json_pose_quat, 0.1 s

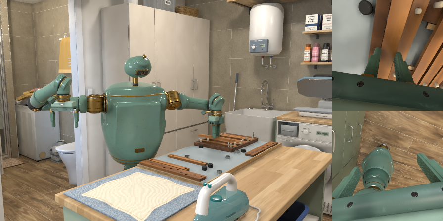R 267 -420 212, 0 0 -100, -50 -87 0, 110. L 293 436 88, 1 -1 -100, -47 88 -2, 27. Base. Camera 1829 -497 497, -92 37 -14, 37 93 0
{"right": {"position": [0.267, -0.420, 0.212], "rotation": [0.000, -0.966, 0.259, 0.000], "gripper": 0.110}, "left": {"position": [0.293, 0.436, 0.088], "rotation": [0.002, -0.242, 0.970, -0.008], "gripper": 0.027}, "base": [0.000, 0.000, 0.000]}

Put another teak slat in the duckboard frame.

{"left": {"position": [0.291, 0.441, 0.074], "rotation": [0.001, -0.241, 0.970, -0.004], "gripper": 0.000}}
